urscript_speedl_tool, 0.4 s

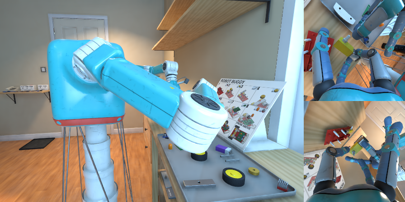R 151 152 757, -17 41 90, -1 -91 42, 35, tips 0 -24 123, 92 0 112, 0 24 123, -96 0 109. L 111 161 799, 5 91 -42, 11 -42 -90, 11, tips 0 12 123, 77 0 122, 0 -12 123, -78 0 121. Base. Camera 1111, 0 17 98, 100 1 0

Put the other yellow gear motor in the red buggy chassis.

speedl(in_tool([0.002, -0.001, -0.036, 0.00, 0.00, 0.00]), a=5) # right
rq_move(184) # right
set_thumb([0.000, 0.000, 0.000]) # right
set_index([0.000, 0.000, 0.000]) # right
set_middle([0.000, 0.000, 0.000]) # right
set_ring([0.000, 0.000, 0.000]) # right
speedl(in_tool([0.000, 0.000, 0.000, 0.00, 0.00, 0.00]), a=5) # left
rq_move(255) # left
set_thumb([0.000, 0.000, 0.000]) # left
set_index([0.000, 0.000, 0.000]) # left
set_middle([0.000, 0.000, 0.000]) # left
set_ring([0.000, 0.000, 0.000]) # left
set_base([0.000, 0.000, 0.000])
